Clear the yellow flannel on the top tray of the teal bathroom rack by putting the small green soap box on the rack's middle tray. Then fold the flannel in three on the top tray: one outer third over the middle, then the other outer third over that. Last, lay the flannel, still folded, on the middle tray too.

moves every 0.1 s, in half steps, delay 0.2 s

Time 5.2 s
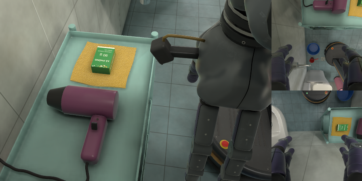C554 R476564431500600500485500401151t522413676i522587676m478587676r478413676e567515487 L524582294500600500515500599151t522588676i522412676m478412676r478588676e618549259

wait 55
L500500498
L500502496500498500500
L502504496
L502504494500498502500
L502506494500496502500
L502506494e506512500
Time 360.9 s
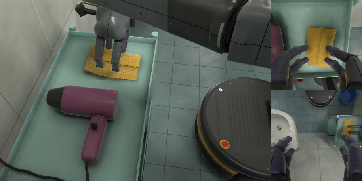C554 R491558449500600500485500401151t522413676i522587676m478587676r478413676e579513509 L480624371489599506520496598050t522535676i522465675m478464676r478536676e560543292

L516504498506500506500t500495500i500505500m500505500r500495500
L516506498506500506500t500496500i500505500m500505500r500495500
L514508498506502506500t500496500i500505500m500505500r500495500
L508512498t500499500i500502500m500502500r500498500
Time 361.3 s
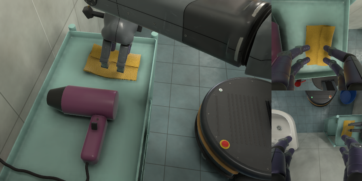C554 R491558449500600500485500401151t522413676i522587676m478587676r478413676e579513509 L483625371485598511521492597038t522528676i522471676m478470676r478530676e565544287

L502516500502500502500t500496499i500506498m500506498r500494498
L498520500t500499500i500501500m500501500r500498500
L500520498t500496499i500506499m500506499r500494499
L500516498t500500501i500500501m500500501r500500501
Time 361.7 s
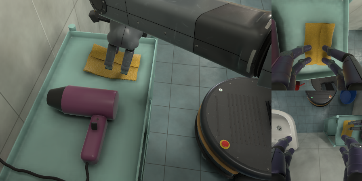C554 R491558449500600500485500401151t522413676i522587676m478587676r478413676e579513509 L485627371482597514522490597030t522525676i522475675m478474675r478526676e567545284

L500512500498500500500t500496499i500505499m500505499r500495499
L500508502496500500500t500502501i500497501m500498501r500502501
L502508502496498500500t500505501i500495501m500496501r500505501
L502506502496498500500m500494501r500507501
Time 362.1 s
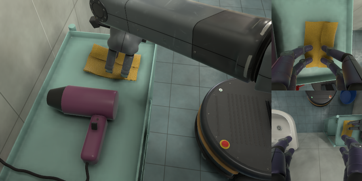C554 R491558449500600500485500401151t522413676i522587676m478587676r478413676e579513509 L485631371482597514522490597024t522522675i522478675m478478675r478522675e567546285

L500504504t500504500i500495500m500493501r500508501
L500504504498498500500t500504500i500495500m500490501r500509501
Lm500490501r500510501
L500504502498498502500t500504500i500495500m500487501r500512501
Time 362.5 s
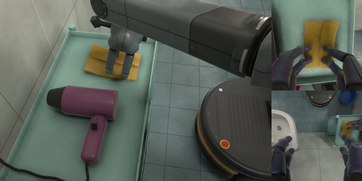C554 R491558449500600500485500401151t522413676i522587676m478587676r478413676e579513509 L485632371482598511521493597034t522527676i522474676m478476675r478524675e565546286

L500502504t500503500m500488501r500511501
L500502504t500505500i500495500m500486501r500513500
L500504504498498500500m500487501r500512500
Lt500505500i500494500m500486501r500513500
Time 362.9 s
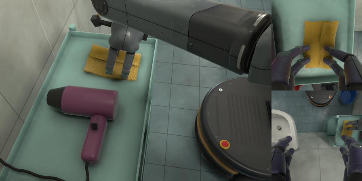C554 R491558449500600500485500401151t522413676i522587676m478587676r478413676e579513509 L485632372481598510520494598043t522531676i522469676m478469675r478532676e565546286

L500504502498498500500t500504500m500487501r500511501
L500504502t500505500i500494500m500485501r500512501
L500504502500498500500t500505500m500486501
L500502502i500496500m500487501r500508500
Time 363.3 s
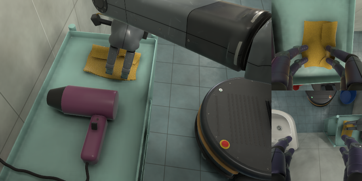C554 R491558449500600500485500401151t522413676i522587676m478587676r478413676e579513509 L485632372481598509518495598054t522537676i522463676m478461675r478541675e564546287

L498500500r500506500
L494490500496500496500r500502500
L488480502494500492500t500498500i500502500r500503500
L482474504496500490500t500495499i500507499m500508499r500493500
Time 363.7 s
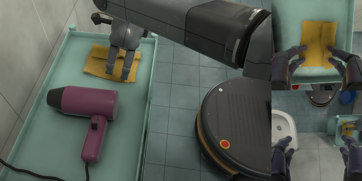C554 R491558449500600500485500401151t522413676i522587676m478587676r478413676e579513509 L485631373481598508518495598063t522541676i522459676m478451676r478550676e564545288

L484472504496498488500t500492498i500512498m500516498r500487499
L486470502494498488500t500502500i500497500m500502500r500497500
L486474502494500490500m500504501r500496501
L492484502496500494500t500506501i500492501m500500501r500500501
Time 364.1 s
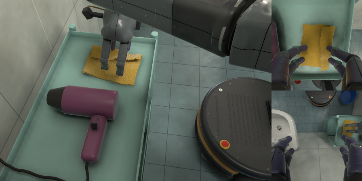C554 R491558449500600500485500401151t522413676i522587676m478587676r478413676e579513509 L482627373488599504517498599053t522537675i522464675m478454676r478546676e560544293

L496494500
hold
hold
hold
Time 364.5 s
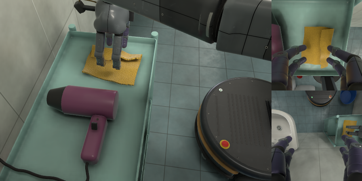C554 R491558449500600500485500401151t522413676i522587676m478587676r478413676e579513509 L480623374493600501516500599064t522542676i522459676m478457676r478543676e557543296

hold
hold
hold
hold
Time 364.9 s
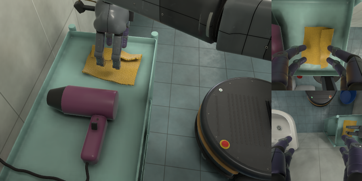C554 R491558449500600500485500401151t522413676i522587676m478587676r478413676e579513509 L480623374493600501516500599064t522542676i522459676m478457676r478543676e557543296

hold
hold
hold
hold
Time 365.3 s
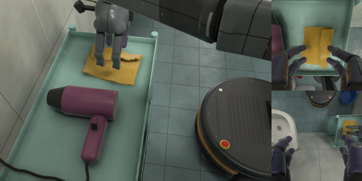C554 R491558449500600500485500401151t522413676i522587676m478587676r478413676e579513509 L480623373493600501516500599064t522542676i522459676m478457676r478543676e557543296

hold
hold
hold
hold
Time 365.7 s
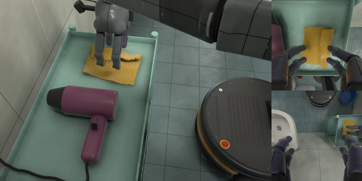C554 R491558449500600500485500401151t522413676i522587676m478587676r478413676e579513509 L480623373493600501516500599064t522542676i522459676m478457676r478543676e557543296

hold
hold
hold
hold
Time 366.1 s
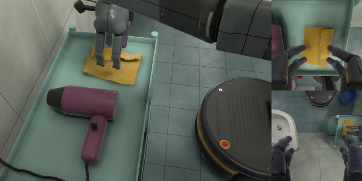C554 R491558449500600500485500401151t522413676i522587676m478587676r478413676e579513509 L480623373493600501516500599064t522542676i522459676m478457676r478543676e557543296

hold
hold
hold
hold
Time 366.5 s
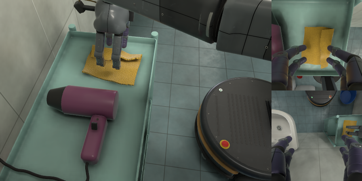C554 R491558449500600500485500401151t522413676i522587676m478587676r478413676e579513509 L480623373493600501516500599064t522542676i522459676m478457676r478543676e557543296

hold
hold
hold
hold
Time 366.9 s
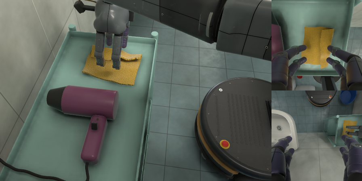C554 R491558449500600500485500401151t522413676i522587676m478587676r478413676e579513509 L480623373493600501516500599064t522542676i522459676m478457676r478543676e557543296

hold
hold
hold
hold
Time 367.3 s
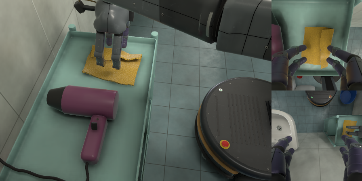C554 R491558449500600500485500401151t522413676i522587676m478587676r478413676e579513509 L480623373493600501516500599064t522542676i522459676m478457676r478543676e557543296

hold
hold
hold
hold
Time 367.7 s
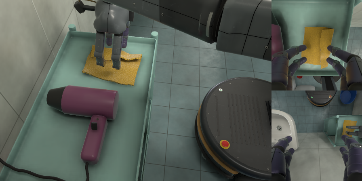C554 R491558449500600500485500401151t522413676i522587676m478587676r478413676e579513509 L480623373493600501516500599064t522542676i522459676m478457676r478543676e557543296

hold
hold
hold
hold
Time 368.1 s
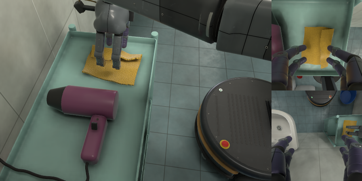C554 R491558449500600500485500401151t522413676i522587676m478587676r478413676e579513509 L480623373493600501516500599064t522542676i522459676m478457676r478543676e557543296

hold
hold
hold
hold
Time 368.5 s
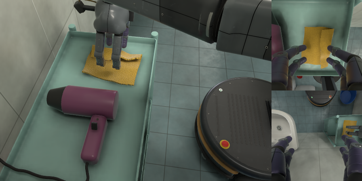C554 R491558449500600500485500401151t522413676i522587676m478587676r478413676e579513509 L480623373493600501516500599064t522542676i522459676m478457676r478543676e557543296

hold
hold
hold
hold
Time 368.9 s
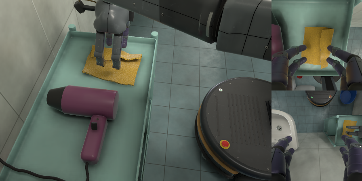C554 R491558449500600500485500401151t522413676i522587676m478587676r478413676e579513509 L480623373493600501516500599064t522542676i522459676m478457676r478543676e557543296

hold
hold
hold
hold
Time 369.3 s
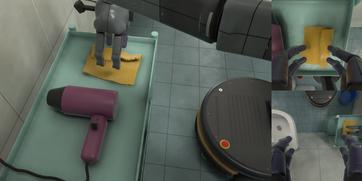C554 R491558449500600500485500401151t522413676i522587676m478587676r478413676e579513509 L480623373493600501516500599064t522542676i522459676m478457676r478543676e557543296

hold
hold
hold
hold
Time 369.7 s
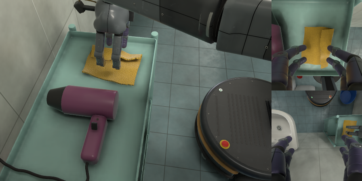C554 R491558449500600500485500401151t522413676i522587676m478587676r478413676e579513509 L480623373493600501516500599064t522542676i522459676m478457676r478543676e557543296

hold
L496502488502506498500t500499500i500502500m500502500r500498500
L492504478502510496500t500495499i500507499m500507499r500493499
L489506472502512496500t500495500i500504500m500505500r500495500
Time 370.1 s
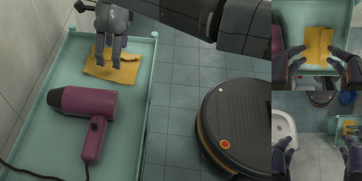C554 R491558449500600500485500401151t522413676i522587676m478587676r478413676e579513509 L480623373493600501516500599064t522542676i522459676m478457676r478543676e557543296

L487510470500514496500t500498500i500502500m500503500r500497500
L487514470500514496500t500495500i500506500m500507499r500493499
L487518472502512496500i500504500m500505500r500495500
L491516476502510496500t500499500i500500501m500501500r500499500e498498500
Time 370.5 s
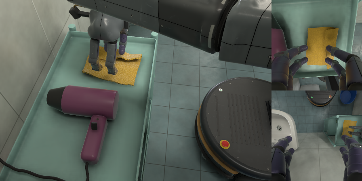C554 R491558449500600500485500401151t522413676i522587676m478587676r478413676e579513509 L478624368496600503525499597055t522537676i522463675m478462676r478538676e558544295

L494516482500508496500t500497500i500504500m500504500r500495500e500498502
L496518492t500499500i500501500m500501500r500499500
L500528498t500497500i500505499m500505499r500495499
L500526500500500500500t500500501i500500501m500500501r500501500
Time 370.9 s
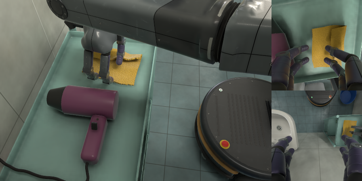C554 R491559449500600500485500401151t522413676i522587676m478587676r478413676e579513509 L475628363500600504533497594049t522534676i522466676m478466676r478534676e558545295

L500520500i500499500m500499500
L500512500
L500506500500500500500m500499500
L500506500t500500499
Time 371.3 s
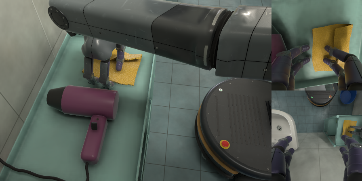C554 R491559449500600500485500401151t522413676i522587676m478587676r478413676e579513509 L475633363500600503533497594045t522533676i522468676m478468676r478531675e557547296

hold
Lr500502501
hold
hold
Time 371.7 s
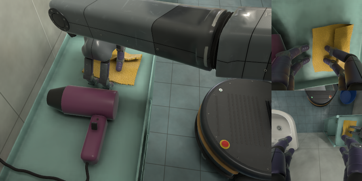C554 R491558449500600500485500401151t522413676i522587676m478587676r478413676e579513509 L475633363500600504533496594046t522532676i522467676m478468676r478531675e557547296

Lt500500501
L502506502t500499500i500503500m500503500r500497500
L502506504500500498500t500492498i500513497m500513497r500487497
L502506506t500483495i500525492m500525492r500476492
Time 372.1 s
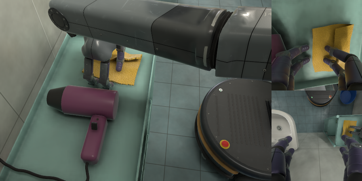C554 R491558449500600500485500401151t522413676i522587676m478587676r478413676e579513509 L475633363500600503533497594046t522533675i522467676m478468676r478532676e557547296

L502504506t500477492i500533487m500533487r500467487
L504502506t500480493i500527489m500528489r500472489
L504500508502500500500t500488497i500515496m500515495r500484495
L504500506t500493500i500507500m500513497r500486497
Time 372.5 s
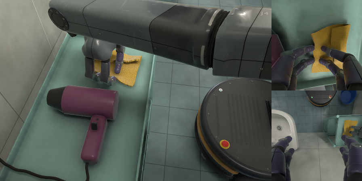C554 R491559449500600500485500401151t522413676i522587676m478587676r478413676e579513509 L476634364501600504533496594009t522517671i522489669m478489669r478511669e557547297

L502504506t500495500i500504500m500511497r500489497
L502504506502500500500t500494499i500506499m500513497r500488496
L504504506t500495499i500504500m500510497r500490497
L504502506t500493498i500507498m500513495r500487495
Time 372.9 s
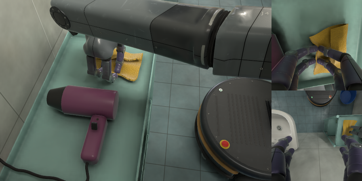C554 R491558449500600500485500401151t522413676i522587676m478587676r478413676e579513509 L476634365501600505533495594000t522512672i522494669m478489671r478510672e556547297

L504502506502500498500i500507498m500512495r500487495
L502504506t500489495i500514493m500520491r500480491
L502504504502500498500
L502502504504500500500t500485493i500520490m500525488r500475487
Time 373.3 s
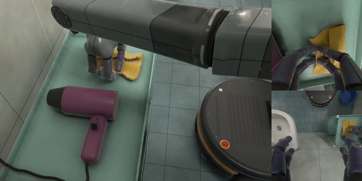C554 R491558449500600500485500401151t522413676i522587676m478587676r478413676e579513509 L477634367502600506534494594000t522511673i522494671m478489672r478510673e556548297

L504502504504500500500t500484493i500521489m500527486r500473486
L504502506m500528486
Li500520489r500472486
L500502504t500485492r500472485
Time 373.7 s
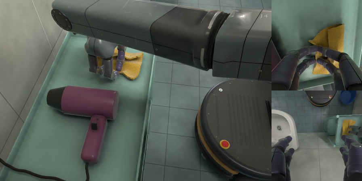C554 R491558449500600500485500401151t522413676i522587676m478587676r478413676e579513509 L477634368502600508534491594000t522508672i522496670m478490673r478509673e557548297

Li500522489m500529485
Li500522488r500471484
Lt500484492
Lm500529484
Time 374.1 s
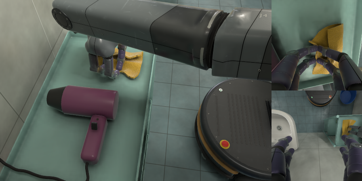C554 R491558449500600500485500401151t522413676i522587676m478587676r478413676e579513509 L477634368503600508534491594000t522508673i522495671m478490674r478509674e557548297

hold
hold
hold
hold
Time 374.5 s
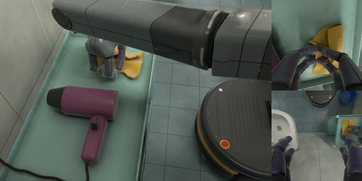C554 R491558449500600500485500401151t522413676i522587676m478587676r478413676e579513509 L477634368503600509534491594000t522508673i522495671m478490674r478509674e557548297

hold
hold
hold
hold
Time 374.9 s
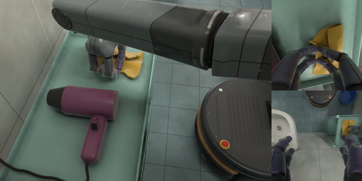C554 R491558449500600500485500401151t522413676i522587676m478587676r478413676e579513509 L477634368503600509534491594000t522508673i522495671m478490674r478509674e556548297

hold
hold
hold
hold
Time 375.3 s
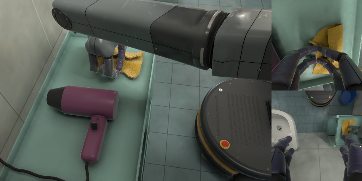C554 R491558449500600500485500401151t522413676i522587676m478587676r478413676e579513509 L477634368503600509534491594000t522508673i522495671m478490674r478509674e556548297

hold
hold
hold
hold
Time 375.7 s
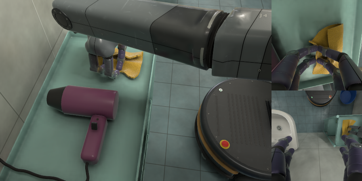C554 R491558449500600500485500401151t522413676i522587676m478587676r478413676e579513509 L477634368503600509534491594000t522508673i522495671m478490674r478509674e557548297

hold
hold
hold
hold
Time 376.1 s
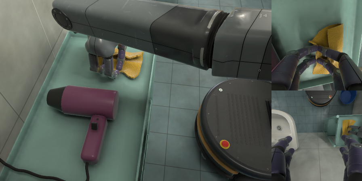C554 R491558449500600500485500401151t522413676i522587676m478587676r478413676e579513509 L477634368503600509534491594000t522508673i522495671m478490674r478509674e557548297

hold
hold
hold
hold
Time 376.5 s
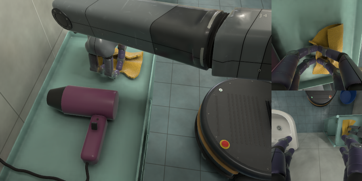C554 R491558449500600500485500401151t522413676i522587676m478587676r478413676e579513509 L477634368503600509534491594000t522508673i522495671m478490674r478509674e557548297

hold
hold
hold
hold
